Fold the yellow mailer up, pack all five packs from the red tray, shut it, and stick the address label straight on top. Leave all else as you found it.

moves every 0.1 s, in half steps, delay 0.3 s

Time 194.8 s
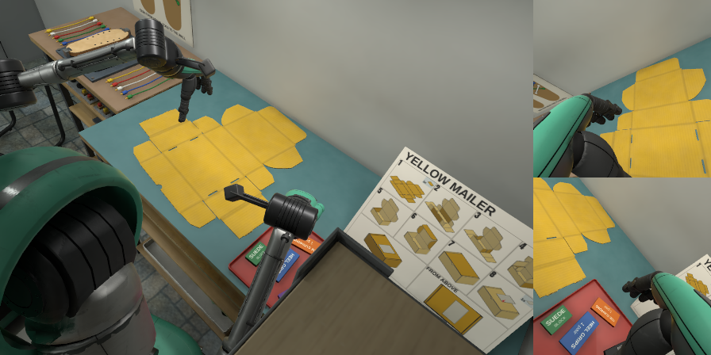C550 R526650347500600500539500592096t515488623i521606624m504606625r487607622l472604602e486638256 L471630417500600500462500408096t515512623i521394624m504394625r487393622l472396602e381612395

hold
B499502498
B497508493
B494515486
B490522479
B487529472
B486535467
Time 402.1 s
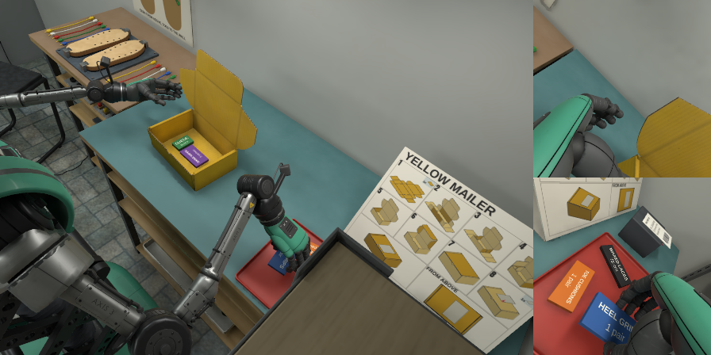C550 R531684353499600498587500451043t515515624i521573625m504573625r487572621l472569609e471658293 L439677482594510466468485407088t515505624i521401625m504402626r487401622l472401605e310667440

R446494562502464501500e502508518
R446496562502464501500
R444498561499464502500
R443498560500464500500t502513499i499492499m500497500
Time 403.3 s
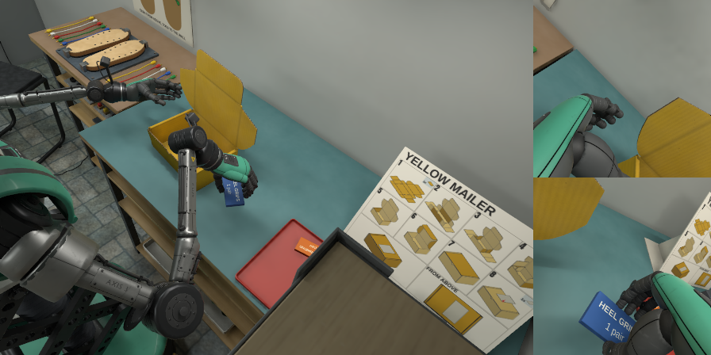C550 R495675393501600497596500529043t516516625i521574626m504574626r487572621l472569609e473662309 L439677482594510466468485407088t515505624i521401625m504402626r487401622l472401605e310667440

R434502586502472501500
R435504588500472500500
R436506590500472500500
R440510588502474501500
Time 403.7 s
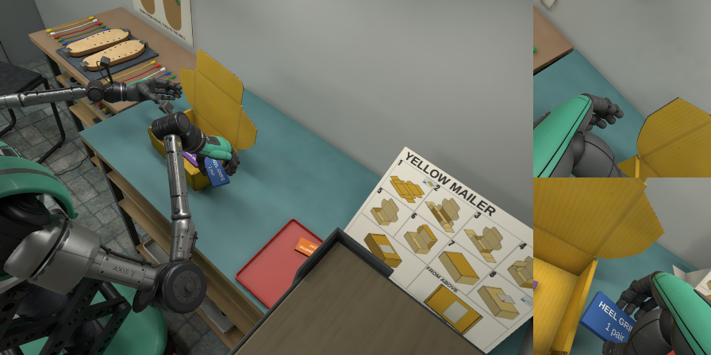C550 R482675408501600498586500551043t516516625i521574626m504574626r487572621l472569609e472663320 L439677482594510466468485407088t515505624i521401625m504402626r487401622l472401605e310667440

R451528583502478501500
R463552577503482500500
R474576557503488500500e479512519
R484586536e482516502
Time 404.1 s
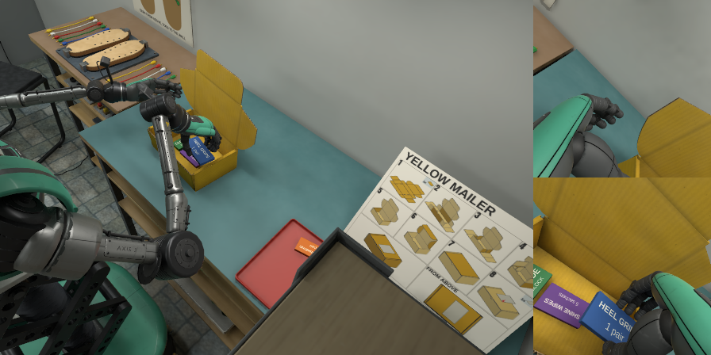C550 R468677428501600498574501568043t516516625i521574626m504574626r487572621l472569609e468664337 L439677482594510466468485407088t515505624i521401625m504402626r487401622l472401605e310667440

R494572515
R498546503502500501500
R501522498t500512498i500491498m500496499
hold
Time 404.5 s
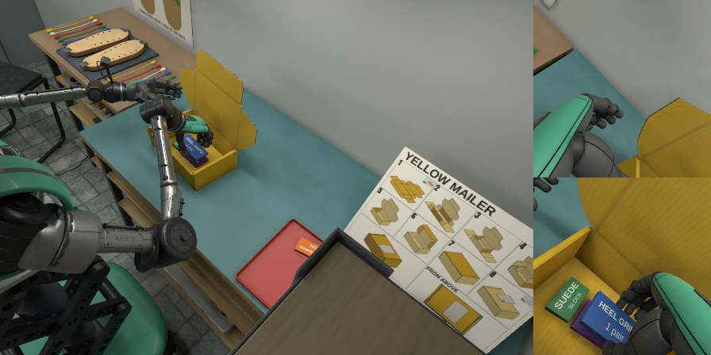C550 R462691441502600498567500574043t516516625i521574626m504574626r487572621l472569609e464666343 L439677482594510466468485407088t515505624i521401625m504402626r487401622l472401605e310667440

hold
hold
hold
hold
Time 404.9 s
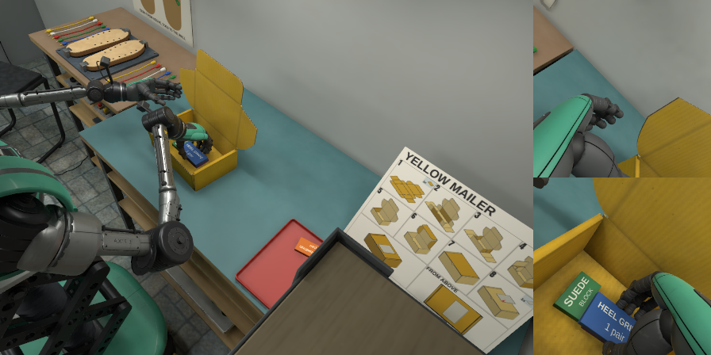C550 R462697441502600499567500575043t515515625i521573625m504573625r487572621l472569609e462668342 L439677482594510466468485407088t515505624i521401625m504402626r487401622l472401605e310667440

Rt500507499i500496499m500498499
Rt501500500i500500501m500499500
Rt500499500i500501500m500501500r500501500l500501500
Rt500499500i500502500m500502500r500502500l500502500
Rt500498500i500502499m500503500r500503500l500503500
Rt500497500i500503500m500503500r500504500l500504500
Rt500497500i500503500m500503500r500504500l500504500
Rt499500500i500503500m500504500r500505500l500507500
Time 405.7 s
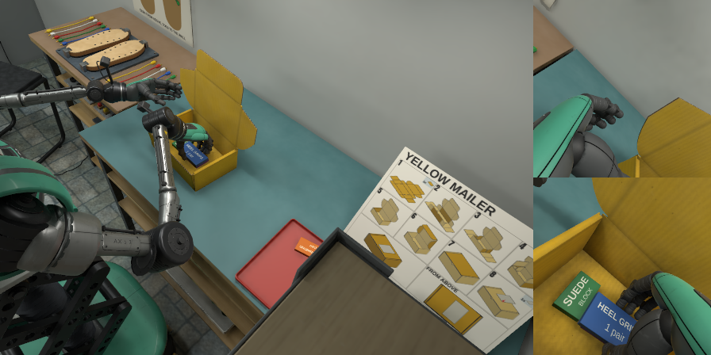C550 R462697441502600499567500574047t515513625i521575625m504575625r487574621l472570609e462668342 L439677482594510466468485407088t515505624i521401625m504402626r487401622l472401605e310667440

R502474497t500502500l501508500
R504430491t500503500
R512408476i500501500l500504500
R523418457
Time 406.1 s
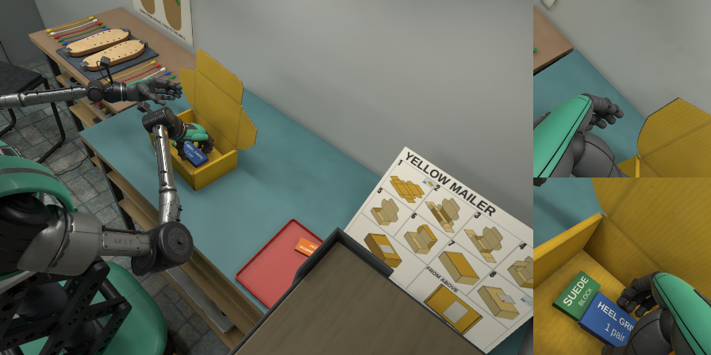C550 R462697441501600499567500574053t515510625i521578625m504578625r487578621l472575609e462668342 L439677482594510466468485407088t515505624i521401625m504402626r487401622l472401605e310667440

R536440439500496500500
R549460427e538484436
R556476417497494500500
R561486411497494500500
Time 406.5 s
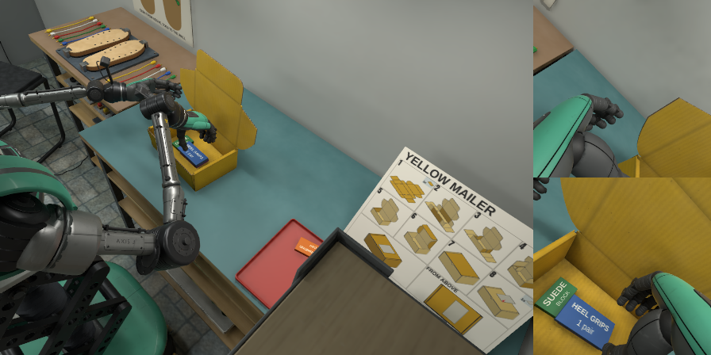C550 R466680435502600499567499575052t515513625i521580625m504580625r487580621l472582609e466665341 L439677482594510466468485407088t515505624i521401625m504402626r487401622l472401605e310667441

R562494409500494500500
R562500409500494500500
R563502412499494502500
R564502418499494502500
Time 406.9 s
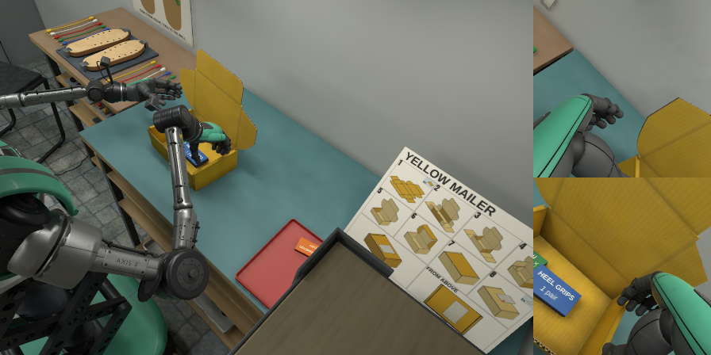C550 R478675417502600499563499577052t515513625i521580625m504580625r487580621l472582609e473662324 L439677482594510466468485407088t515505624i521401625m504402626r487401622l472401605e310667440

R571502425498494499500
R581500435498494499500
R587500439500494500500
R586502438500492500500
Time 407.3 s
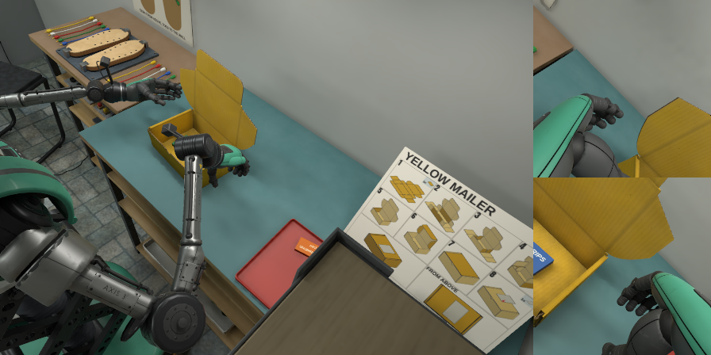C550 R491676398502600499560500580052t515513625i521580625m504580625r487580621l472582609e475656300 L439677482594510466468485407088t515505624i521401625m504402626r487401622l472401605e310667440

R587506437500492500500
R588510438500494500500
R587510437500494500500
R585506435500494500500
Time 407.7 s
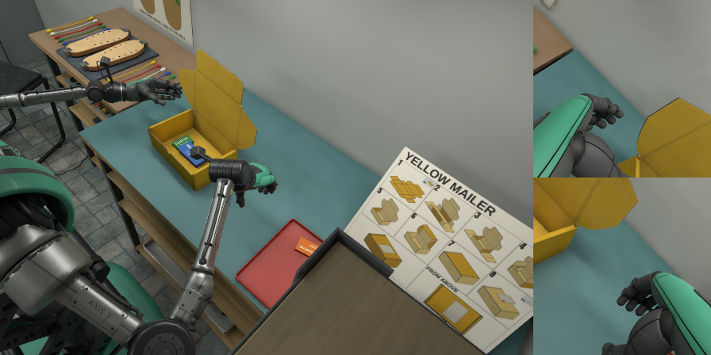C550 R509676384502600499555500584052t515513625i521580625m504580625r487580621l472582609e474645285 L439677482594510466468485407088t515505624i521401625m504402626r487401622l472401605e310667440

R585502435500494500500
R586502438498494499500
R585504443498492499500
R585506443500492500500
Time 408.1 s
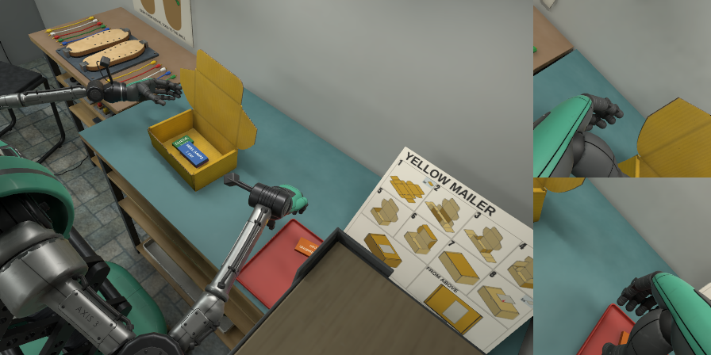C550 R528678370502600499551500586052t515513625i521580625m504580625r487580621l472582609e473637278 L439677482594510466468485407088t515505624i521401625m504402626r487401622l472401605e310667440

R566506456
R529504479498498499500
R505500496
hold
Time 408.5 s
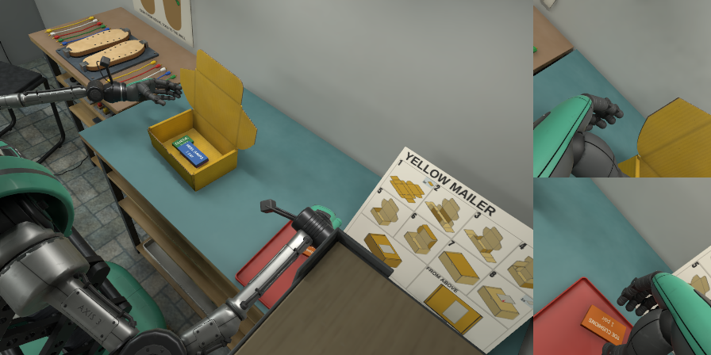C550 R544679359502600500546500589052t515513625i521580625m504580625r487580621l472582609e474638279 L439677482594510466468485407088t515505624i521401625m504402626r487401622l472401605e310667440

hold
hold
R494536523500508500500t500501500r500499500l500499500
R484572543500514500500t500506500i500497500m500498500
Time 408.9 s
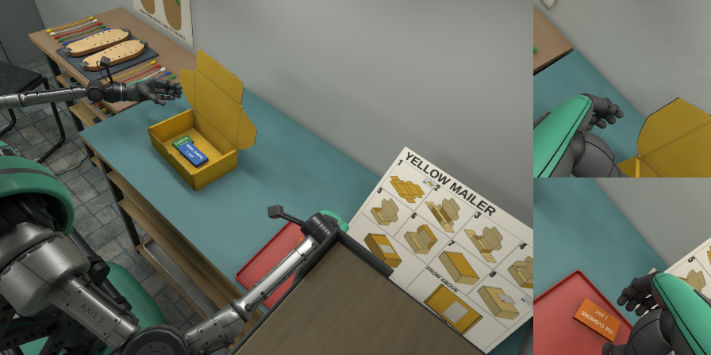C550 R548679356502600499546500589052t515513625i521580625m504580625r487580621l472582609e475639281 L439677482594510466468485407088t515505624i521401625m504402626r487401622l472401605e310667440

R484584540500510500500t500501500i500500501m500499500
R491574520501506498500i500499500
R495556507
R498538499
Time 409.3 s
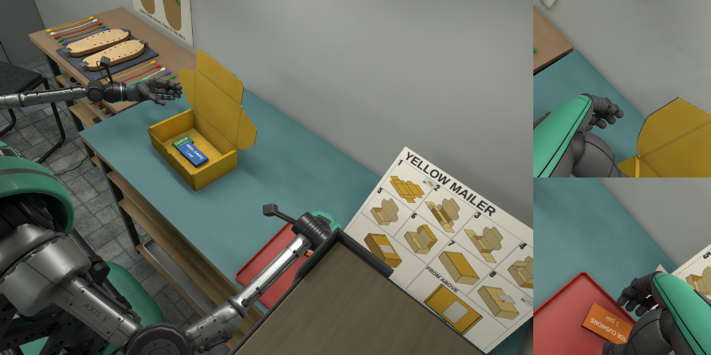C550 R546689362502600499551500586048t515516625i521579625m504579625r487579621l472582609e474642283 L439677482594510466468485407088t515505624i521401625m504402626r487401622l472401605e310667440

R498518499500500500500
hold
hold
R500502500
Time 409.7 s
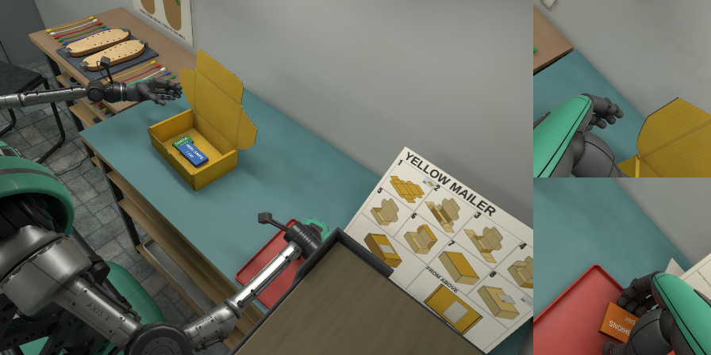C550 R546700363502600499552500585049t515515625i521578625m504579625r487579621l472582609e473648285 L439677482594510466468485407088t515505624i521401625m504402626r487401622l472401605e310667440

Rt500503500i500497500m500497500r500498500l500497500
R500504500t500505500i500495500m500495500r500495500l500495500
R500506500m500495500l500495500
R500508500t500505500i500495500m500495500r500496500l500495500
Rt500505500i500495500m500495500r500496500l500495500
Rm500495500r500496500l500495500
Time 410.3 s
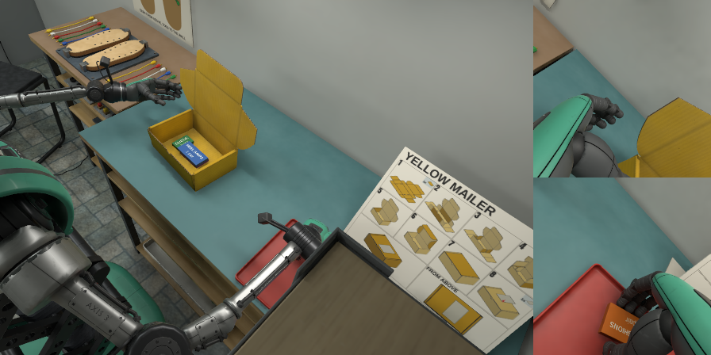C550 R545700363502600499552500585046t515515625i521576625m504577625r487577621l472579609e473648285 L439677482594510466468485407088t515505624i521401625m504402626r487401622l472401605e310667440

Rt500501500i500495500m500500499r500496500l500495500
R500508500i500495500m500501500r500499500l500495500
R500506500i500495500r500501500l500495500
R498500499t501507499i500499500m500498500r501500500l500498500
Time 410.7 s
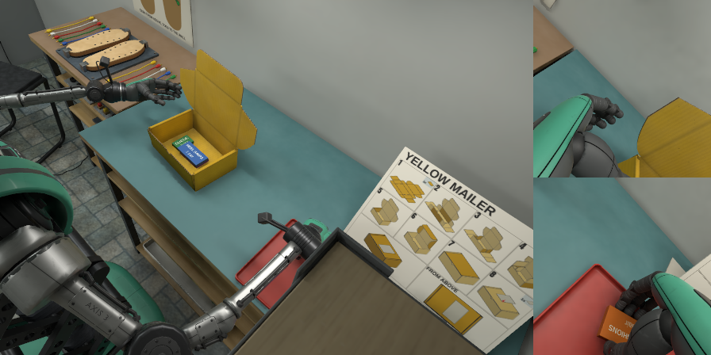C550 R545700364502600499553500585040t515516625i521571625m504572626r487572621l472572609e473648285 L439677482594510466468485407088t515505624i521401625m504402626r487401622l472401605e310667440

R500488497t501512498i500497499m500497499
R498460499t501515498i500495499m500496499r500499500
R497438500i500493498
R496454499i500492498m500495499l500499500
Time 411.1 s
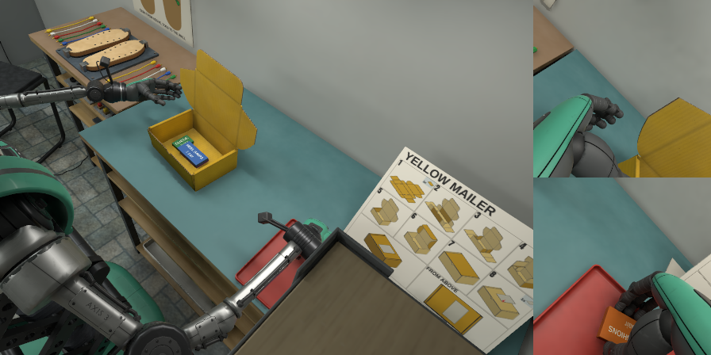C550 R545700364502600499553500585040t515516625i521570626m504572626r488572621l472567609e473648285 L439677482594510466468485407088t515505624i521401625m504402626r487401622l472401605e310667440

R498482499i500491498r500499500
hold
hold
hold
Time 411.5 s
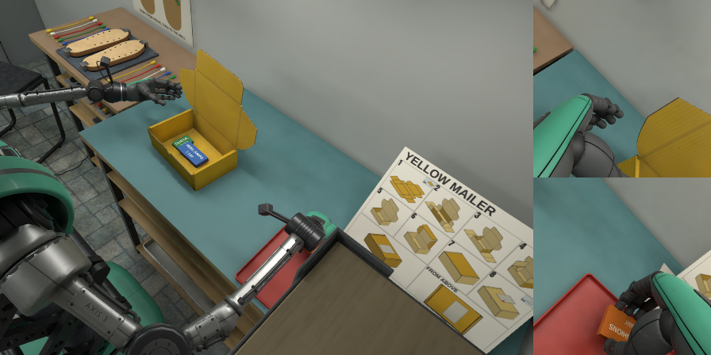C550 R545690363502600499553500585038t515519625i521570626m504572626r488572621l472567609e474644283 L439677482594510466468485407088t515505624i521401625m504402626r487401622l472401605e310667440

R470470518500502500500
R439442538500504500500e503468482
R425438547500504500500
R421450549500504500500
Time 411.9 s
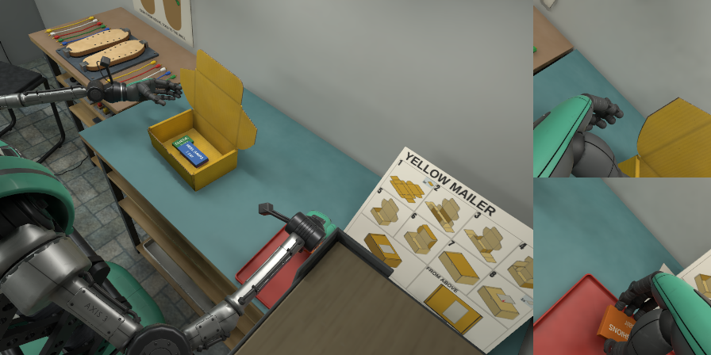C550 R545690363502600499553500585037t515518625i521570625m504571626r488571621l472566609e474644283 L439677482594510466468485407088t515505624i521401625m504402626r487401622l472401605e310667440

R416470556500506500500
R414486562500506503500
R408494564500506503500
R403494564500506500500
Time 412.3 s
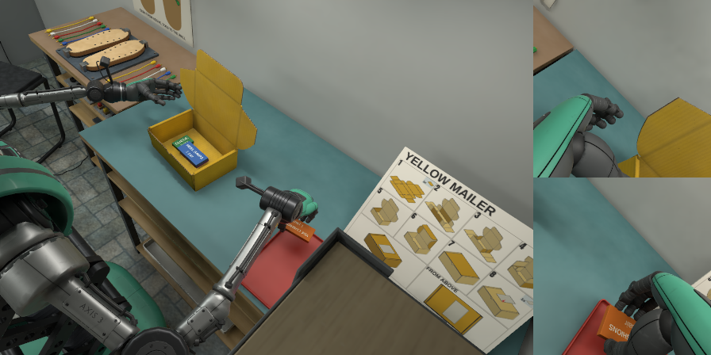C550 R533680371502600499555500584037t515518625i521570625m504571626r488571621l472566609e474639280 L439677482594510466468485407088t515505624i521401625m504402626r487401622l472401605e310667440

R404496559500506500500
R408496557500506503500
R407496559500504503500
R405496565500504500500
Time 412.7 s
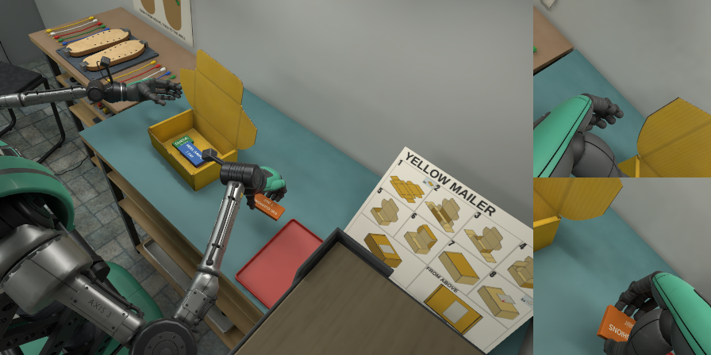C550 R514677385502600499559500581037t515518625i521570625m504571626r488571621l472566609e475645286 L439677482594510466468485407088t515505624i521401625m504402626r487401622l472401605e310667440

R412498575500504500500
R423500585500504500500
R430502588500504500500
R435504588
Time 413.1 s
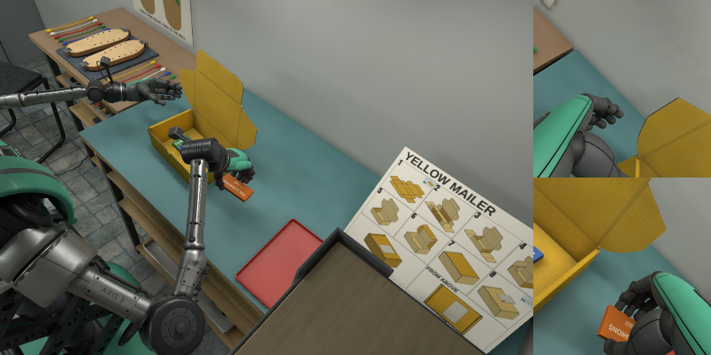C550 R493676398501600499562500578037t515518625i521570625m504571626r488571621l472566609e476655300 L439677482594510466468485407088t515505624i521401625m504402626r487401622l472401605e310667440

R435502588500502500500
R435502588500502500500
R440514588502502501500
R449534582502502501500
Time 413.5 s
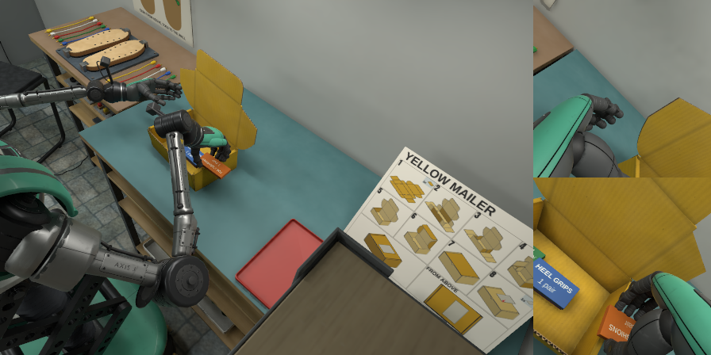C550 R475677418501600499565500576037t515518625i521570625m504571626r488571621l472566609e473662323 L439677482594510466468485407088t515505624i521401625m504402626r487401622l472401605e310667440

R461558568501502498500t499513498m501495499r500499500
R472574554e472512529
R486568530e483512507
R496548509e492512494
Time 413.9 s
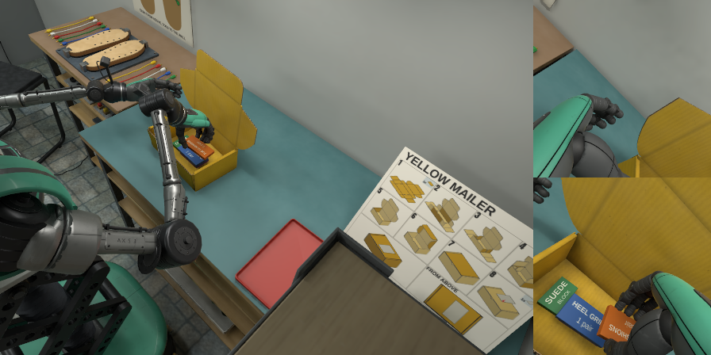C550 R463680437501600498566501575037t515518625i521570625m504571626r488571621l472566609e466664343 L439677482594510466468485407088t515505624i521401625m504402626r487401622l472401605e310667440

R498526499
hold
hold
Rt502513498m500495498
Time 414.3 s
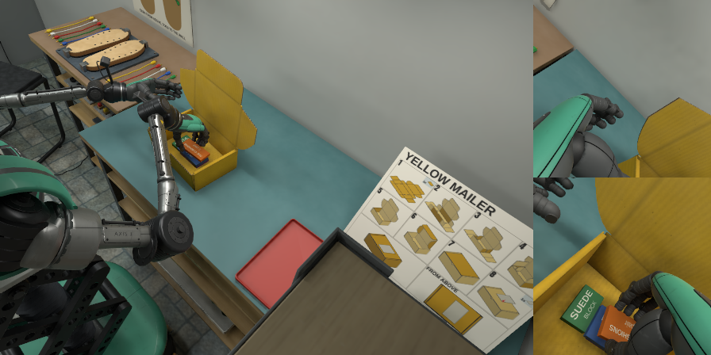C550 R459693445501600498566500575037t514518625i522570625m504572626r488571621l472566609e462666347 L439677482594510466468485407088t515505624i521401625m504402626r487401622l472401605e310667440

hold
Re474522499
Re447542502
Re433546504
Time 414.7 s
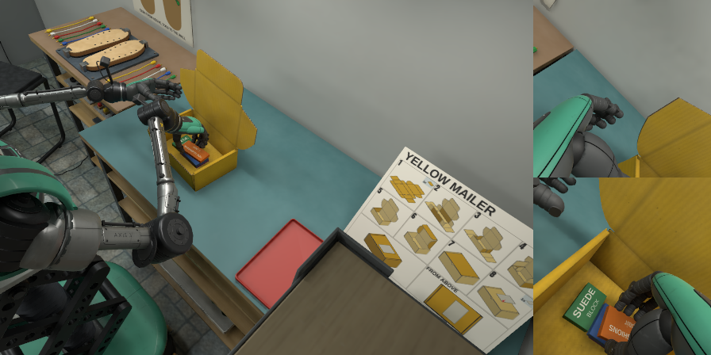C550 R459694445502600499566500575037t514518625i522570625m504572626r488571621l472566609e462667346 L439677482594510466468485407088t515505624i521401625m504402626r487401622l472401605e310667440

Re427542507
R500500500e423536509
R500502500e427528509
Re454516506
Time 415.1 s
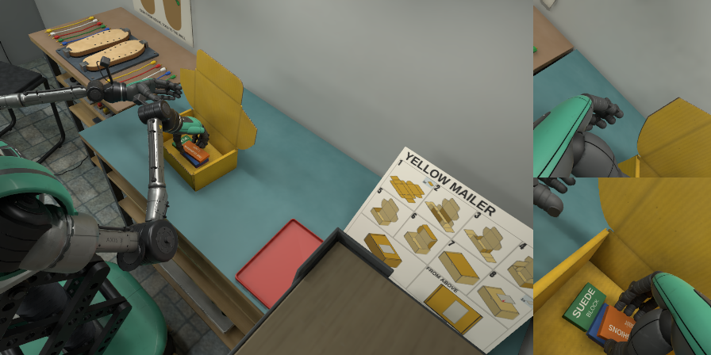C550 R459694445501600499566500575037t515518625i522570625m504571625r488570621l472566609e453673347 L439677482594510466468485407088t515505624i521401625m504402626r487401622l472401605e310667440

hold
hold
R501500498500502500500t501511498i499494498m500496499
Rt500505500i500497500m500498500
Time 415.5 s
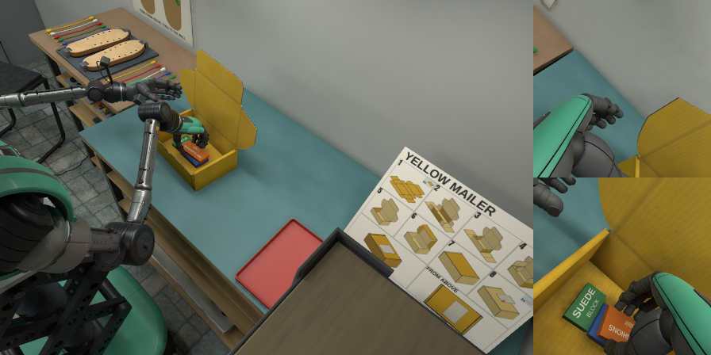C550 R459694445501600499566500575037t515518625i522570625m504571625r488570621l472566609e439679349 L439677482594510466468485407088t515505624i521401625m504402626r487401622l472401605e310667440

R500502500t500499500i500501500m500501500
Rt500499500m500501500r500501500l500501500
Rt500499500i500502500m500502500r500503500l500503500
R500500500t500498500i500502500m500503500r500504500l500504500
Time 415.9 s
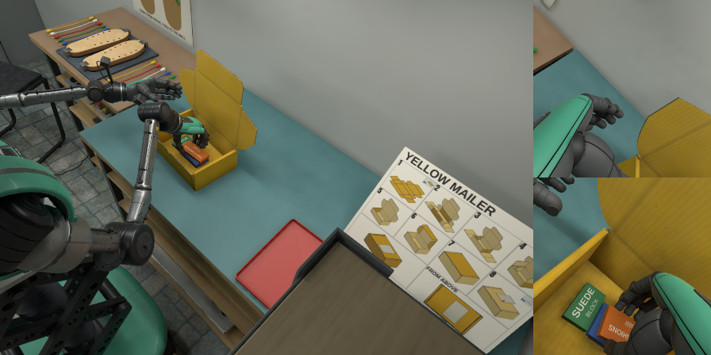C550 R459694445502600499567500574038t515518625i521570625m504571626r488570621l472566609e439679349 L439677482594510466468485407088t515505624i521401625m504402626r487401622l472401605e310667440

Rt500497500i500504500m500504500r500504500l500504500
Rr500503500l500503500
Rt500501500i500504500r500503500l500506500
Rl500509500
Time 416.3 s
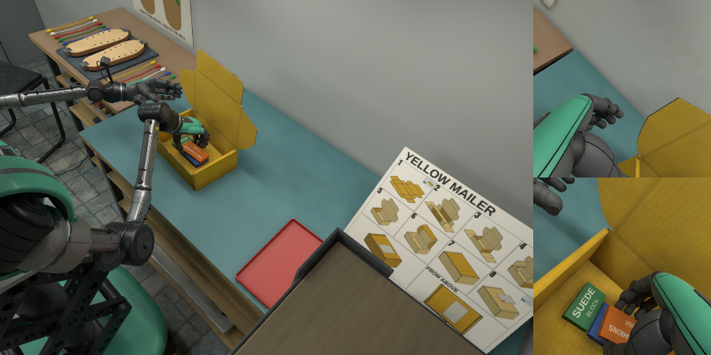C550 R459695445502600499567500574042t515515625i522572626m504574626r488573621l472569609e439679349 L439677482594510466468485407088t515505624i521401625m504402626r487401622l472401605e310667440

R500496500t500503500
R499462494e527488504
R500418486l501501500e560468508
R519416457500506500500e572468492
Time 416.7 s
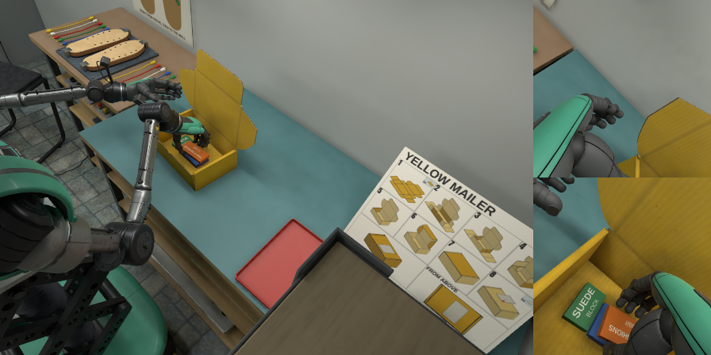C550 R459695445501600499567500574047t515515625i522576626m504577626r488577621l472576609e439679349 L439677482594510466468485407088t515505624i521401625m504402626r487401622l472401605e310667440

R541440429499516502500e555488468
R555462416499524502500
R560474420499528502500
R556484425500532500500
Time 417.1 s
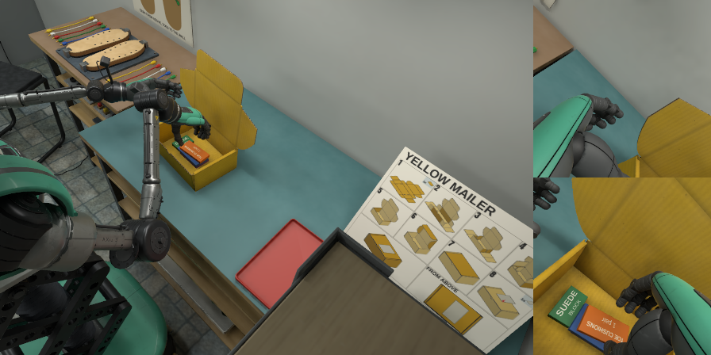C550 R461681439502600499570499572045t515516625i522577626m504577626r488577621l473580609e449675348 L439677482594510466468485407088t515505624i521401625m504402626r487401622l472401605e310667440

R549492427498536499500
R548498429497538500500
R550500433499538502500
R555500433498538499500
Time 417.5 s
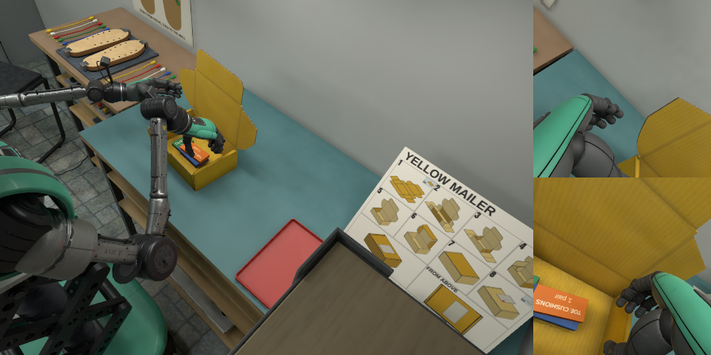C550 R473676422501600500584499555045t515516625i522577626m504577626r488577621l473580609e453676340 L439677482594510466468485407088t515505624i521401625m504402626r487401622l472401605e310667440

R555498433498536499500e495508477
R556498435498536499500e456524503
R558498436500538500500e440528519
R562504436497538500500e466516510
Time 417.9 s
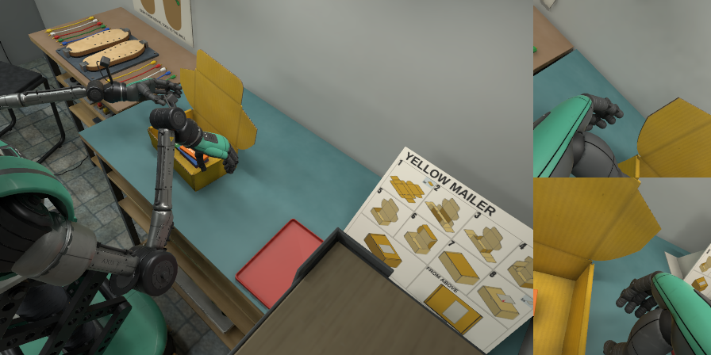C550 R484676407501600499596500530045t515516625i522577626m504577626r488577621l473580609e454677333 L439677482594510466468485407088t515505624i521401625m504402626r487401622l472401605e310667440

R570506437498538499500e495502497
R574508437498538499500e509496494
R575504440498536499500e515494496
R574500445498536499500e518490503
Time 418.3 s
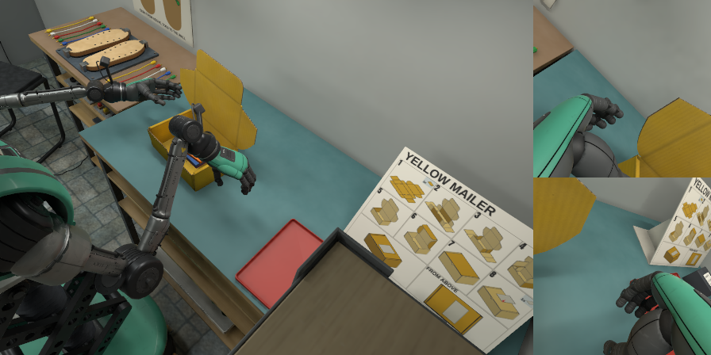C550 R497676393499600499600501503045t515516625i522577626m504577626r488577621l473580609e446682334 L439677482594510466468485407088t515505624i521401625m504402626r487401622l472401605e310667440

R571498448498538499500
R572502448498538499500
R571506445498536499500
R571506445501536498500e519486511
